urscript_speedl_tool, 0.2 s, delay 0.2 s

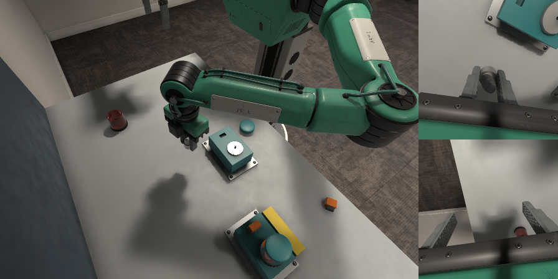R -170 361 747, 0 100 0, 60 0 -80, 110. L -54 510 350, 0 100 0, 75 0 -67, 27. Camera 621, 1 82 58, 100 -1 0

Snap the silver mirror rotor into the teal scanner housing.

speedl(in_tool([0.001, 0.002, -0.001, 0.00, 0.00, 0.00]), a=5) # right
rq_move(0) # right
speedl(in_tool([0.070, 0.054, -0.028, -0.03, 0.01, 0.58]), a=5) # left
rq_move(255) # left
